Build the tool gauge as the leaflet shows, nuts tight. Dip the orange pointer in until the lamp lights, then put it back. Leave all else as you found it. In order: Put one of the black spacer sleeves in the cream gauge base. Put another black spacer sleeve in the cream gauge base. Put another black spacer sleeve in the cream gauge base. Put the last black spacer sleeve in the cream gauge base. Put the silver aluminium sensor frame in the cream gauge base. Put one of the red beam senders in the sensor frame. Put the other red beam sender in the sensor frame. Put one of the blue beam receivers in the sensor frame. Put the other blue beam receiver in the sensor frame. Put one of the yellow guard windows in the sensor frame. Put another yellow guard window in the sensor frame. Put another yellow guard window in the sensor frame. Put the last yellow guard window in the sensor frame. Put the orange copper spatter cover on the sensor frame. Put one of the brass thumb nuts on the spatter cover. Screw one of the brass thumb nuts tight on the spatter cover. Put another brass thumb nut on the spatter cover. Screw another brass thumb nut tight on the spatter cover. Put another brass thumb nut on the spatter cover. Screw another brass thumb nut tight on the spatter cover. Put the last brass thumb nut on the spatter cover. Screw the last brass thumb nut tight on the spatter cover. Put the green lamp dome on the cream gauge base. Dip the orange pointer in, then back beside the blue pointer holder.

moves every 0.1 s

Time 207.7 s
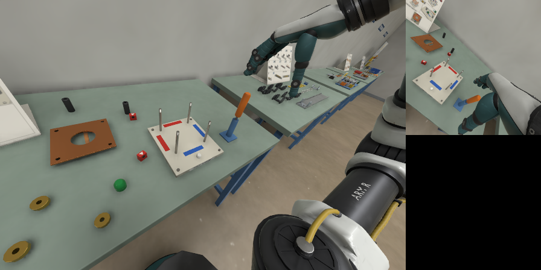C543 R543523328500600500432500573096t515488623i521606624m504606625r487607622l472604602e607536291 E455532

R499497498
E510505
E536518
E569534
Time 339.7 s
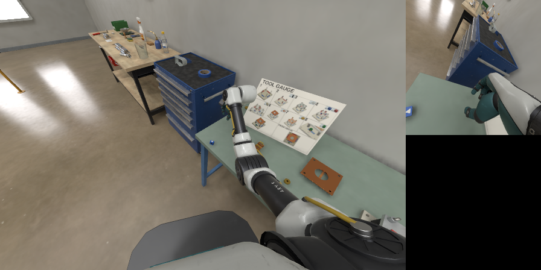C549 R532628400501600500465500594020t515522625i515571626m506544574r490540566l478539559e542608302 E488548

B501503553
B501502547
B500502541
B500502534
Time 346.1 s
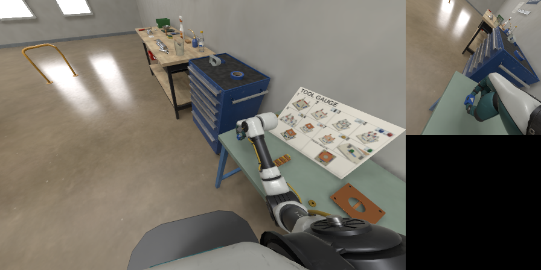C549 R551643373500600500471500596008t515530624i515563625m507544563r490542557l478541551e564623277 E488548

R506491506500520499500m500501499r500501499
R506491506500520499500
R506491505500520500500
R506491505500520500500
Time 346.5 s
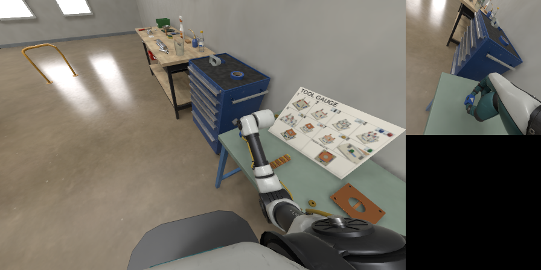C549 R554639376500600500499500600009t515530624i515563625m507545562r490542556l478541551e559624279 E488548

R506491505500520499500
R506490506500520499500
R506490506500520499500
R506491506500520499500
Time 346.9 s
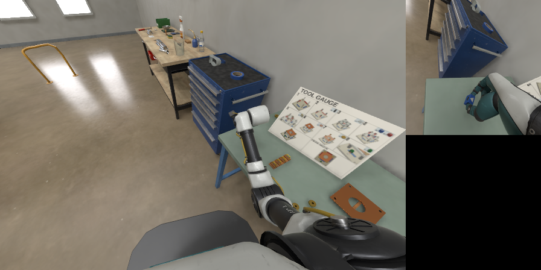C549 R556637378500600500524500597009t515530624i515563625m507545562r490542556l478541551e552623283 E488548

R506491505501520500500
R506491505501520500500
R506490505500519500500
R507491505500520499500
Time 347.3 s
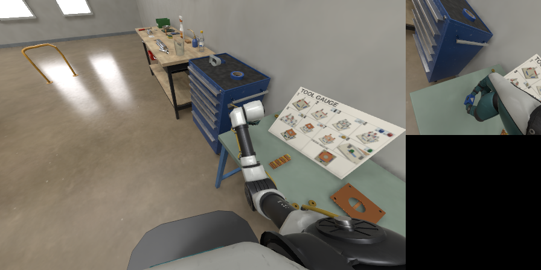C549 R559634381499600500550500587009t515530624i515563625m507545562r490542556l478541551e547621288 E488548

R507490506500520499500
R506491505500520500500
R506490505500520500500
R506491505500520500500
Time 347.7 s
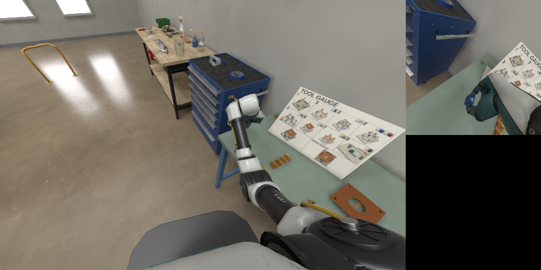C549 R563630384500600500575500567009t515530624i515563625m507545562r490542556l478541551e544616294 E488548

R506490505500520500500
R506491505500519499500
R506490506500520499500
R506491505500520500500
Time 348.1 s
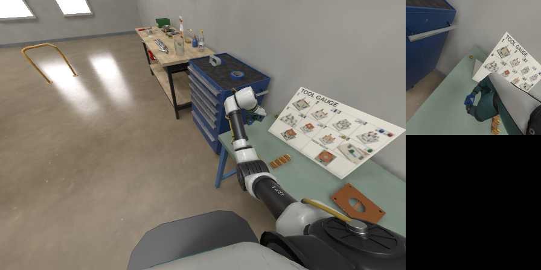C549 R566627386500600500590500543009t515530624i515563625m507545562r490542556l478541551e541610301 E488548

R505491505500518500500
R505492503500514500500
R503494502500510500500
R502495501500507500500
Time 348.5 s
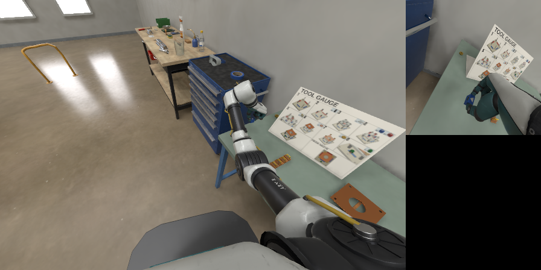C549 R568625388500600500597500525009t515530624i515563625m507545562r490542556l478541551e540604307 E488548

hold
R500497499
hold
hold
B500500499
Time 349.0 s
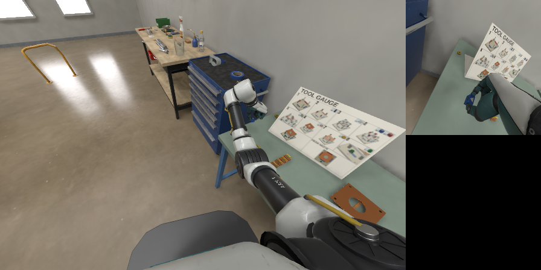C549 R568625389500600500598500520009t515530624i515563625m507545562r490542556l478541551e539603307 E488548

B500501493
B500501485
B500501477
R499498498500501500500 B501502470
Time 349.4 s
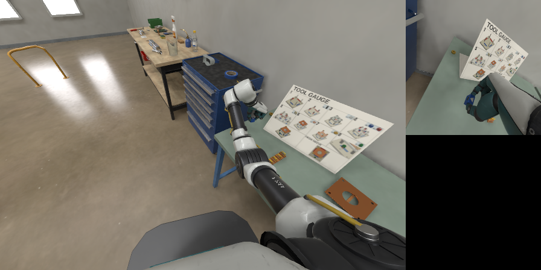C549 R568625388500600500598500520009t515530624i515563625m507545562r490542556l478541551e539603308 E488548

B501503463
B500503455
R499498499 B500504448
B501504442
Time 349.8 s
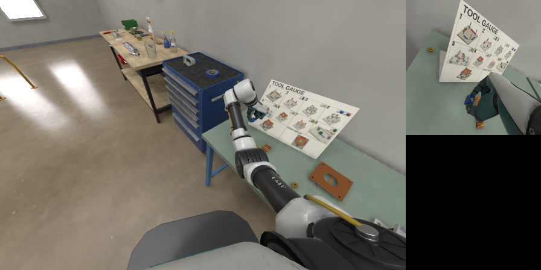C549 R568625388500600500598500520009t515530624i515563625m507545562r490542556l478541551e539603307 E488548

B501504437
B501504433
B501505428
B501506424
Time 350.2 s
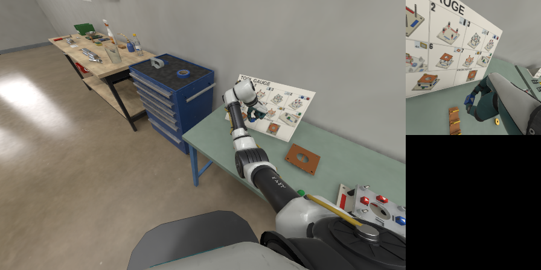C549 R568625388500600500598501520009t515530624i515563625m507545562r490542556l478541551e537603309 E488548

B501506422
B501505419
B501505417
B501506417
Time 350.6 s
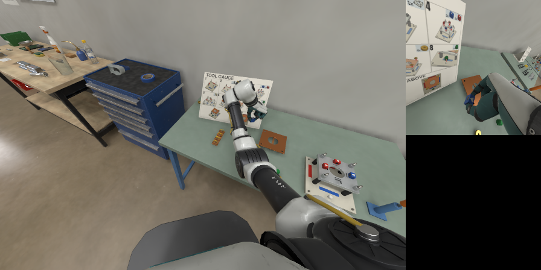C549 R568625389499600500598501520009t515530624i515563625m507545562r490542556l478541551e537603309 E488548

B501506417
B501506419
B501506421
B501505423
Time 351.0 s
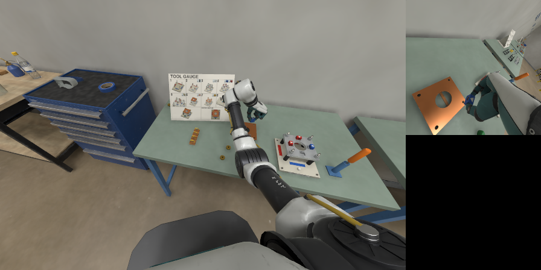C549 R568625389500600500598501520009t515530624i515563625m507545562r490542556l478541551e537603309 E488548

B501505427
B501505431
B501504435
B501504439
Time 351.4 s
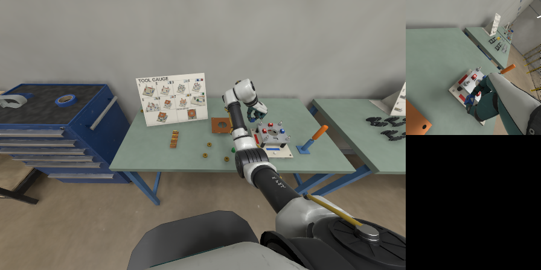C549 R568625389499600500598501520009t515530624i515563625m507545562r490542556l478541551e538603309 E488548

B501504445
B501503453
B500503459
B500503465
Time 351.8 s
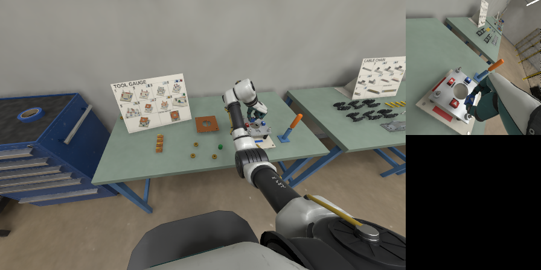C549 R568625389499600500598501520009t515530624i515563625m507545562r490542556l478541551e539603308 E488548

B500502473
B500501481
B500501489
hold
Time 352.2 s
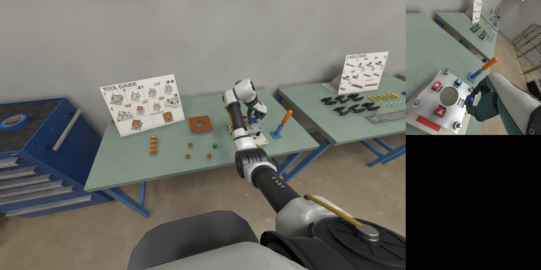C549 R568625389499600500598501520009t515530624i515563625m507545562r490542556l478541551e539603308 E488548

hold
R501506497 B500500500
R503515496
R505520495
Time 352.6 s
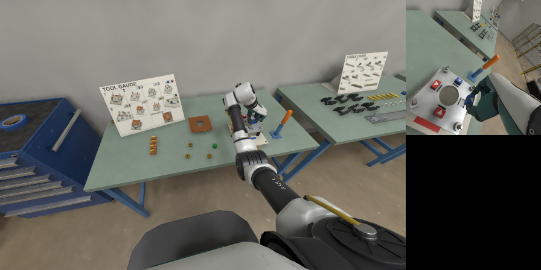C549 R569629388500600500598500519009t515530624i515563625m507545562r490542556l478541551e540604306 E488548

R503519496
R501515497
R499510499
R499504499
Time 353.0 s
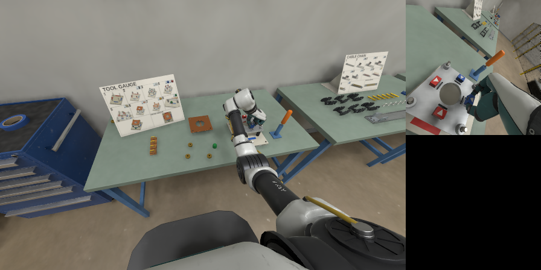C549 R570635387500600500598500519009t515530624i515563625m507545562r490542556l478541551e541607304 E488548

hold
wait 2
Rt503516496
hold
hold
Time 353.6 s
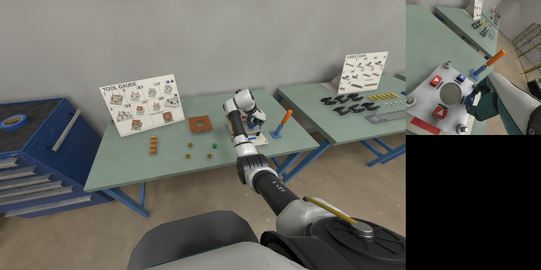C549 R570635387500600500598500520009t516530624i515563625m507545562r490542556l478541551e541607304 E488548

R500497498
hold
hold
R499498499
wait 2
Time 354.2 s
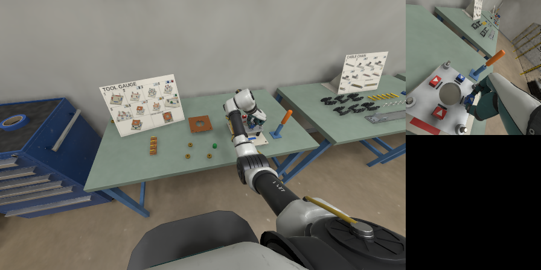C549 R570635387500600500598500519009t516530624i515563625m507545562r490542556l478541551e541607304 E488548

Rt501515495i503484494
hold
hold
R499501498501499499500
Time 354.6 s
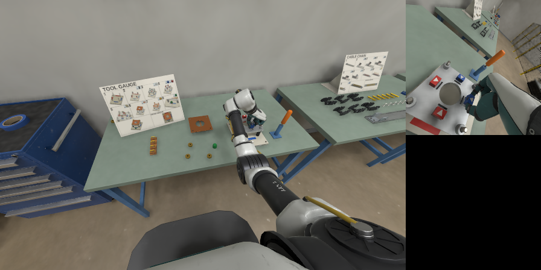C549 R570635387500600500598500520009t516530624i516562625m507545562r490542556l478541551e541607304 E488548

R499503497501498499500
R499504497501497500500
R499503497500497500500
R500503498
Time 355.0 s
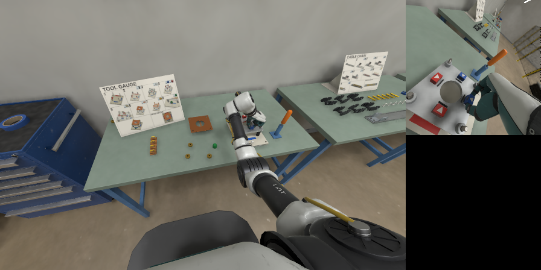C549 R570638387500600500597500523009t516530624i516562625m507545562r490542556l478541551e541609302 E488548

R499503499
R499503499
R499504498t500516495i502485495
hold
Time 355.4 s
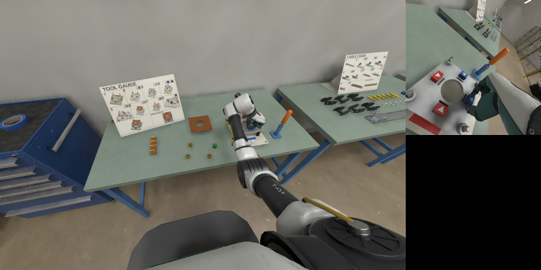C549 R570640387500600500597500523009t516530624i515562625m507545562r490542556l478541551e541610302 E488548

hold
hold
R499498499t500508498i501492498
R499497499t501500500i500499500
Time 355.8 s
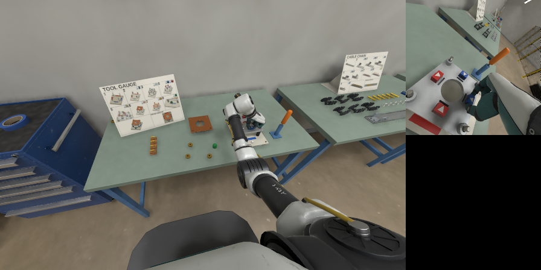C549 R570640387500600500597500523009t516530624i515563625m507545562r490542556l478541551e541610302 E488548

R499496499t500498500i500502500
R499495499t500496500i500504500
R499488499t499494500i500506500m500500502r500499502l500499502
R499480499i500506500m500498507r500497503l500499504
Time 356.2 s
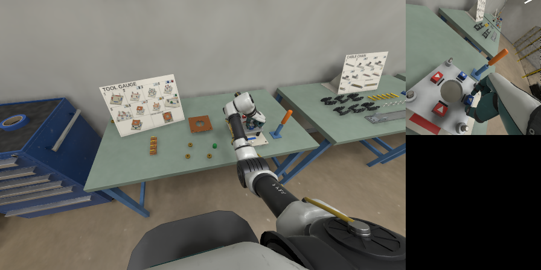C549 R570637387500600500597500523018t516524624i515569625m507545564r490542557l478541552e541609302 E488548

R500475499m500499508r500499506l500499503
R500477498m500499507r500499504l501499505
R499482498m500500505
R499488499m500500502r500500502l501499504
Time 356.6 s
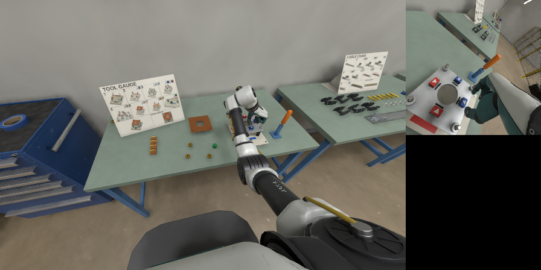C549 R570629387500600500597500523020t515522624i515571625m507543573r490540562l479539558e541607304 E488548

R499493499m500500502r500500502l500500502
Rr500500502
Rr500500502
Rr500500502
hold
Rt500499500i500502500
Rt499492502i499510502
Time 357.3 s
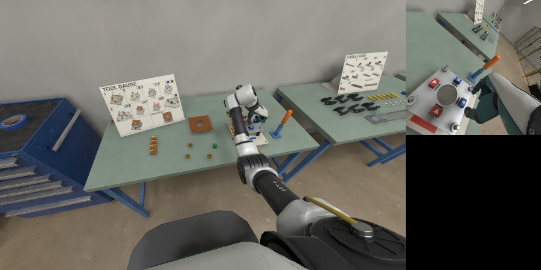C549 R570629387500600500597500523021t515522624i515572625m507543574r490540566l478539559e541607304 E488548

Rt499480502i499519502
Rt500473500i500527499
Rt501475497i501523497
hold
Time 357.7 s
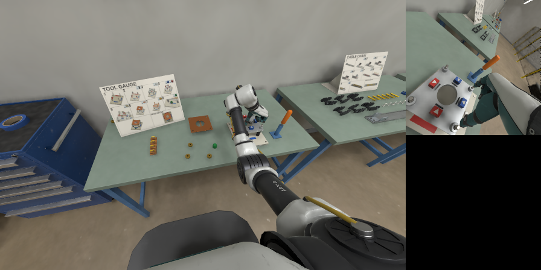C549 R570629387500600500597500523062t515495625i515600625m507543574r490540566l478539559e541607304 E488548

hold
hold
hold
hold
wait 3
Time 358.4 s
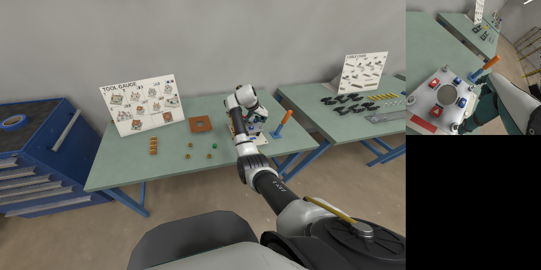C549 R570629387500600500597500523071t515488623i515605623m507543574r490540566l478539559e541607304 E488548

B501504502
B503512505
B505521509
B507530514
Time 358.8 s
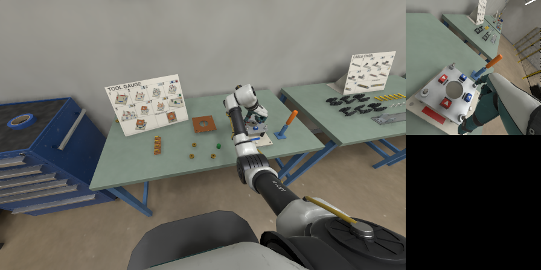C549 R569629387500600500597500523071t515488623i515605623m507543574r490540566l478539559e541607304 E488548

B509538517
B511545520
B512552524
B513558526
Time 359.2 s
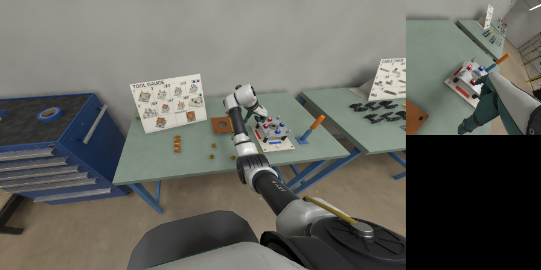C549 R569629386500600500597500523071t515488623i515605623m507543574r490540566l478539559e544607304 E488548

B513561528
B514564529
B515566530
B515567530
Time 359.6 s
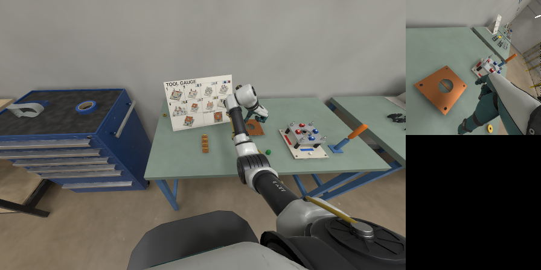C549 R570628386500600500597500523071t515488623i515605623m507543574r490540566l478539559e546607303 E488548

B514566530
B514565529
B513561528
B512557526
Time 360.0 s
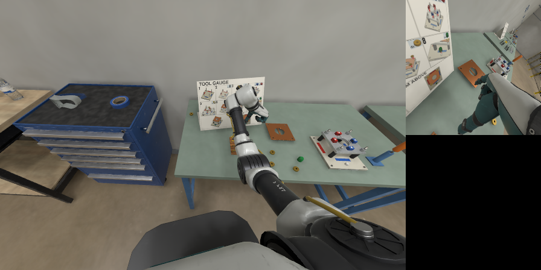C549 R571628386500600500597500523071t515488623i515605623m507543574r490540566l478539559e546607303 E488548

B511551523
B510544520
B509537517
B507528513
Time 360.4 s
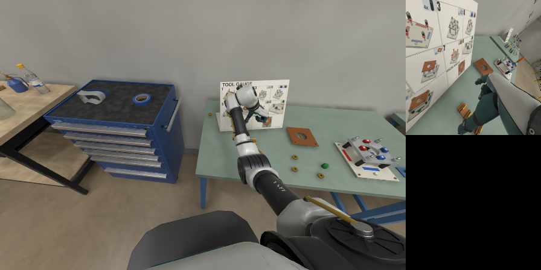C549 R571628386501600500597499523071t515488623i515605623m507543574r490540566l478539559e545607304 E488548

B505520509
B503511505
hold
hold
